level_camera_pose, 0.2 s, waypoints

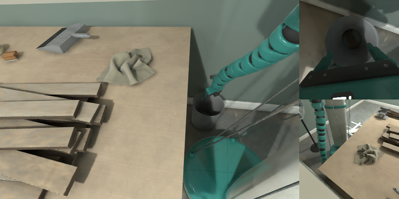R 362 964 750, -7 98 19, 94 0 34, 105. Camera 1318, -7 79 61, 100 9 0
R590741438493598519594500534105

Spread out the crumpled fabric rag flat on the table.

R591741437
